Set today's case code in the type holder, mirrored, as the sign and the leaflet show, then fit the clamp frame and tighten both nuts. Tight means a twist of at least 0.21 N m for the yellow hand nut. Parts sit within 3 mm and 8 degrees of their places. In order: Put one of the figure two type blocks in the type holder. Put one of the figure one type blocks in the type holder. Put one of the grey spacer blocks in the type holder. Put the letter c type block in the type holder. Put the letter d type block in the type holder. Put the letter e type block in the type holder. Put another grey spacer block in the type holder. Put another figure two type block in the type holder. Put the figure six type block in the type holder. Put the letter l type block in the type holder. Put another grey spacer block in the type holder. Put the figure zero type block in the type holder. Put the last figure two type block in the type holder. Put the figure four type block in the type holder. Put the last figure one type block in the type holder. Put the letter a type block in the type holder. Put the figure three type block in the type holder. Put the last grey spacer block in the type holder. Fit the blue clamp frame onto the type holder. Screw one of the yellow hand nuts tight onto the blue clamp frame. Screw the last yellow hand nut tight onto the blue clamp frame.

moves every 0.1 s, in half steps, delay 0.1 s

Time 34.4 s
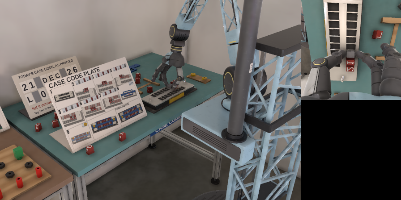C529 R524695651485598485427499568029t500473675i530595676m500525678r470595676e576534606

R497470498500498500500t500495501i500518490r500517491
R477460492499490502500t500499501i500520488m500501500r500517491
R445468479498478506500t500501500i500516489m500498500r500516489
R416486472497468508500t500502500i500513490r500514489
R399502465496462509500t500502500i500510492r500511491
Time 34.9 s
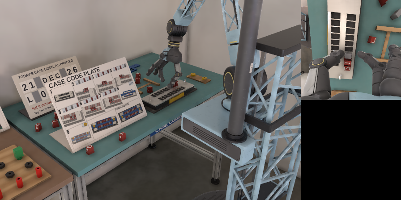C529 R518688649484597484422498562038t500468676i530614665m500529678r470612667e576532602

R391512465495458511500r500508494
R391516463492458512500
R391516463492458512500
R388518463491458511500i500501499
R397516467492462509500
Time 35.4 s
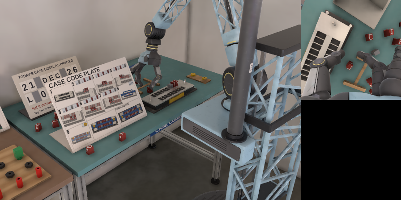C529 R489691639484595472404492528034t500470676i530624658m500528678r470625657e566540613

R418514473493470507500
R445508481496480507500
R467504488498488503500
R484500492499494502500
hold
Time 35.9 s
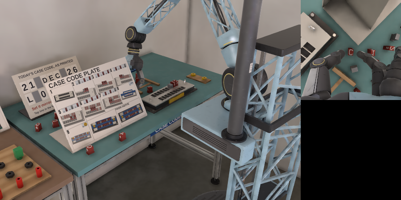C529 R470694632488592464401488503034t500470676i530625657m500528678r470625657e555550622

hold
hold
hold
hold
R501520503
R503538502500502500500
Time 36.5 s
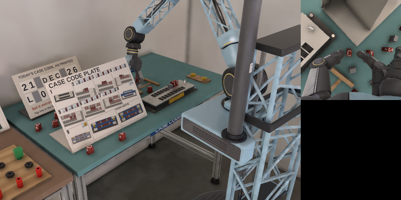C529 R469694631488592463401488502034t500470676i530625657m500528678r470625657e555551622

R502536501
R503522499
R501512498
R500508500t500502500m500498500
R500504500t500505500m500495500
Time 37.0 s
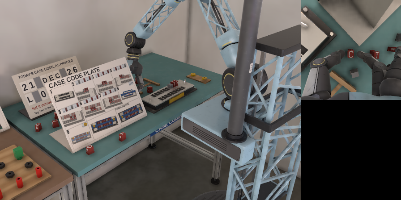C529 R469701632488592463401488503034t500470676i530625657m500528678r470624657e553554626

Rt500508500m500491500
Rt500511500m500489500
Rt500504499i500499501m500494498
Rt500501500i500501500m500499500
Rt500502499m500496499
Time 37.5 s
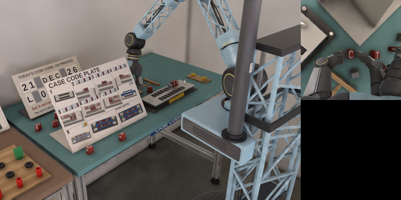C529 R469701632488592463401488503017t500478676i530625657m500519678r470624657e552555626

Rt500508498i500495504m500488497r500497502
Rt500514495i500492507m500479492r500494505
R500498500t500515494i500491508m500478490r500492507
R502482501i500493505m500479491r500492506
R507462504t500513495i500494504m500480492r500492506
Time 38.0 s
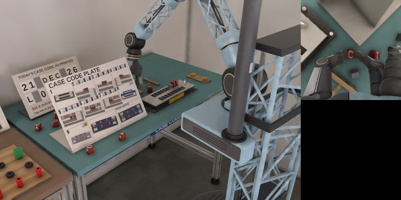C529 R469701632488592463401488503012t500480675i530616664m500516677r470620661e552555626

R526446519i500495504m500481492r500492506
R547440535500496500500i500492505r500492505
R564446544498490499500t500512496r500492505
R573458545498482499500i500496503m500482493
R584468533499464497500i500496502r500493504
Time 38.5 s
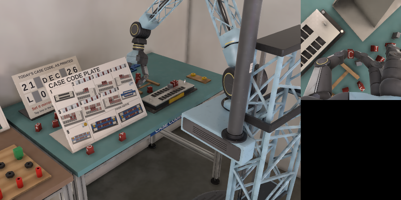C529 R479688638489592463401488500012t500480675i530606671m500516677r470607671e562547621

R593474518499446497500
R595482500500430496500t500511496i500502499m500483493r500494503
R593492489502420494500
R577506481502424494500t500510496m500484493r500497501
R556520479502438494500m500485494r500497501
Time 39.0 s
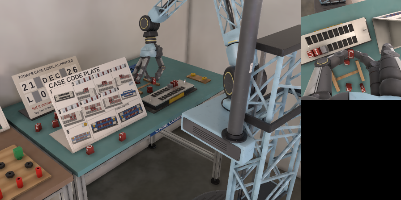C529 R504682641510593464414489449012t500480675i530602674m500516678r470599675e571543619

R532536487500464496500r500497501
R510544495501486498500r500497501
R503536499
R501522498
R500510500
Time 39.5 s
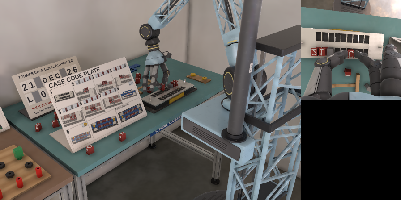C529 R512690639522593469433491426012t500480675i530606672m500516678r470595676e569545621

hold
R500500500
hold
hold
hold
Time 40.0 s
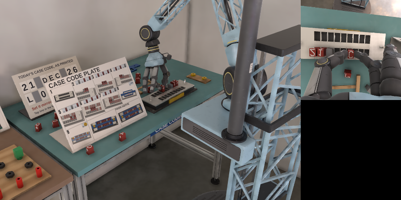C529 R512692639522593470433492426012t500480675i530606672m500516678r470594676e569546622

R502502501500502500500
R504504500500506500500
R503506502
R502506501
R502508501
R503508499
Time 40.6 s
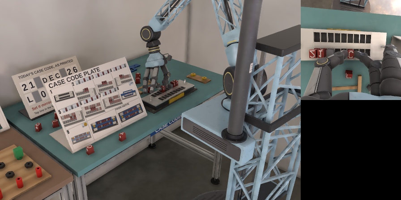C529 R513693639521593469431492428012t500480675i530606672m500516678r470594676e569546622

hold
hold
hold
Rt500505498i500501499m500492497
Rt500501500i500501500m500499500
Rt500499500m500501500
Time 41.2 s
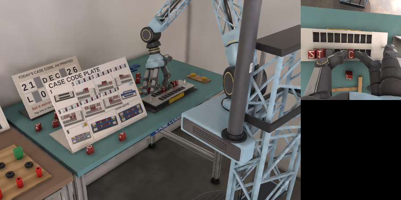C529 R513694639521593469431492428013t500481675i530606672m500516678r470594676e569546623

Rt500499500
Rt500499500i500501499
Rt500498500m500500499
Rt500496500m500503500
Rt500495500m500504500
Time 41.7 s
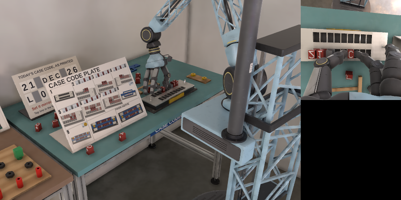C529 R513694639521593469431492428017t500478676i530606671m500519678r470594676e569546623

Rt500497500i500502499r500504498
Rt500499500i500510493r500515492
R500490500t500498500i500514490m500503500r500520489
R500470496t500495500i500512491m500506500r500520488
R508458477502500501500t500493500i500510492m500508500r500517488
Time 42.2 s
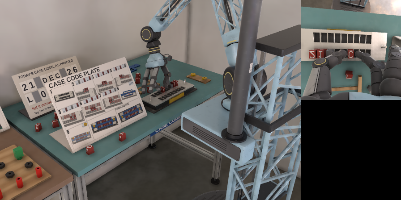C529 R513693639521593469431492428025t500475676i530614666m500523678r470606670e569546622

R520458446503502502500i500506495r500511491
R530470417504502500500t500496500r500507494
R536486400506504502500i500503497
R533498390505504503500r500502498
R529504385505504503500i500502498
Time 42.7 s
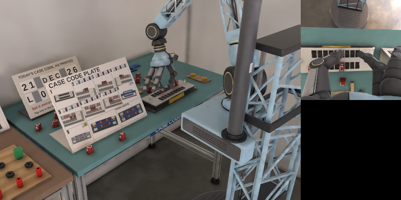C529 R519685623519594472430494429039t500468676i530623659m500530678r470623658e574534605

R514508386506504502500i500504497
R497510384506504502500
R482510384505504503500i500502498
R466508383503502502500
R449508391503502502500
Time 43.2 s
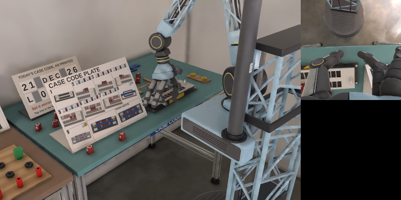C529 R520687588516596479427497432040t500467676i530625657m500530678r470624657e573526586

R433508402
R424506411501502503500e447514509
R416506417501502503500e439518513
R408506421
R401508429499502502500
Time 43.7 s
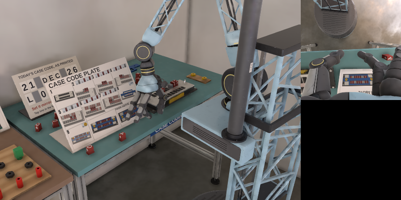C529 R503689565515597482426499433040t500467676i530624657m500530678r470624657e560528584

R399508435
R400506433501502503500
R402506430
R402504430501500503500
R400504433501500503500
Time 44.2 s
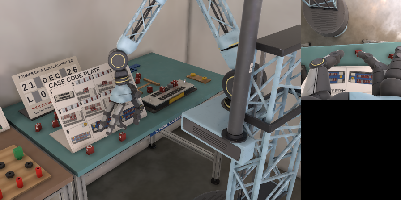C529 R474691544515597483425499434040t500467676i530624657m500530678r470624657e538536583

R403504433
R404506431501502503500
R403504433503502502500
R411504438
R427506451
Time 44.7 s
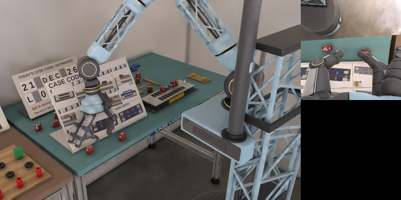C529 R450692527515598484425500434040t500467676i530624657m500530678r470624657e517547576

R448504466
R469502478
R486500489
R495500497
hold
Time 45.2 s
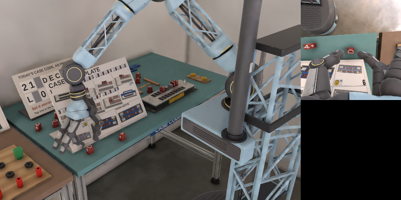C529 R437693518514598484425500434040t500467676i530624657m500530678r470624657e508554572

hold
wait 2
R504518500500496500500t500501500m500498500
R506536499500492500500t500504499i500497502m500494498r500497503
R503536499500494500500t500501500i500500499m500499500r500500501
R500522500t500504499i500499501m500495499r500498502
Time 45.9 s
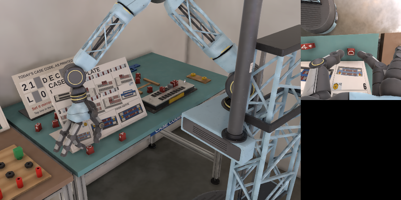C529 R438697518514598485427500432037t500468676i530624658m500529678r470624657e506556572

R502512501t500501500i500502498m500501501r500501499
R500508500m500499500
R500504500t500506499i500497503m500492498r500501499
Rt500502500i500501499m500498500r500504496
R502500501t500504501m500497501
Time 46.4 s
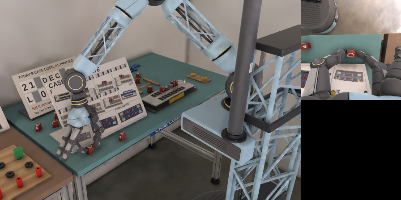C529 R438701518514598485427500431033t500470675i530624657m500527678r470621660e504558572

Rt500503501m500498502
R500500500i500501499m500497501
Rt500505500m500496500
Rt500504499i500499501m500493498r500504497
Rt500509497i500496503m500486495r500500499
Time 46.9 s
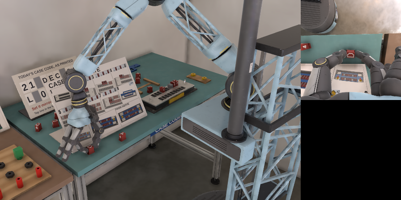C529 R438701518514598485427500431022t500475676i530624657m500521678r470620661e504558572

R502496501t500512495i500493506m500480492r500496504
R502480504t500511496i500492506m500483493r500492506
R510462511i500492506m500484494r500492506
R536454528500504500500i500492506r500492506
R564456548500508500500i500492505r500492505
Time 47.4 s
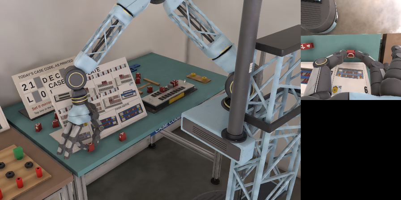C529 R438698518514598485427500432019t500477675i530617662m500519678r470616664e507555572

R582468560500510500500i500492505r500492505
R590482568500512500500i500492505r500492505
R593490570501512498500i500493504m500485494r500492505
R593490570499512497500i500494504r500492505
R594490565499512497500t500509497i500494504r500494503
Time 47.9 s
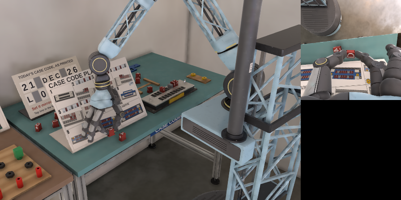C529 R460690535512598484421499439019t500477675i530605670m500519678r470604672e528540578

R595490566501512498500i500494503
R595488566501512498500i500493504
R594486568499512497500t500510497i500494503r500498501
R596488569499512497500
R597492567501512498500
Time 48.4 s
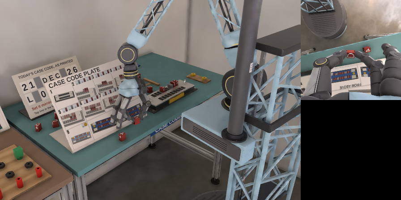C529 R486687553510598482414499449019t500477675i530596676m500519678r470597675e551529578

R595492566501512498500
R591492569499512497500
R586492573499516497500
R580492578501518498500
R573492585501524498500
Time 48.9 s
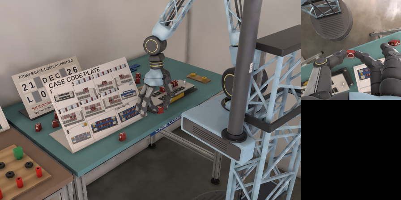C529 R509685570508598481409499458019t500477675i530595676m500519678r470596676e571522572

R567490591501530498500
R556492601501534498500
R545494608501540498500
R526494614502546497500
R508496617502550497500
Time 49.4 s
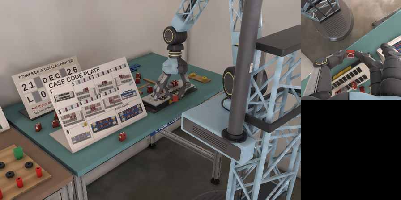C529 R528682598501598479401498489019t500477675i530595676m500519678r470596676e580521571

R493498614501554498500e504516564
R482500612501558498500t500509497m500486495r500499500
R475500612501560498500
R469502611503558499500
R470508605503552499500
